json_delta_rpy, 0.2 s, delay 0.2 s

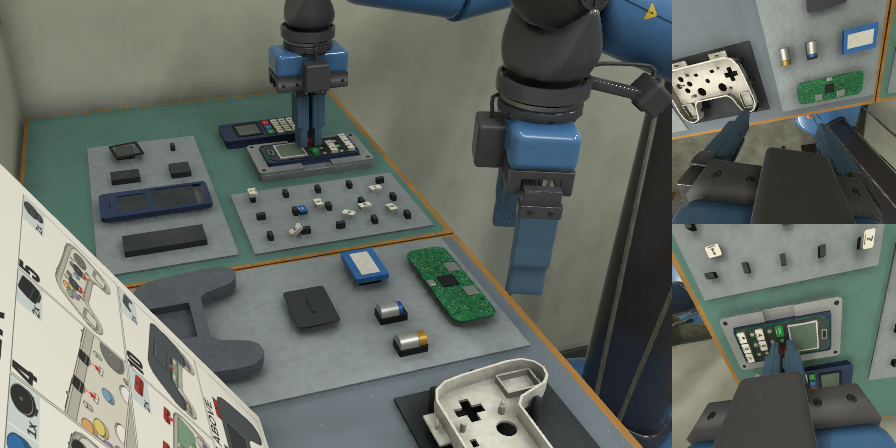R 383 -312 31, 0 0 -100, 93 -38 0, 9. L 494 116 110, 0 0 -100, -71 -71 0, 94. Camera 959 420 448, -56 -65 -51, -76 65 1

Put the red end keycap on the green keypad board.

{"right": {"position": {"x": 0.8, "y": 0.6, "z": -3.3}, "grip": 0.07}}
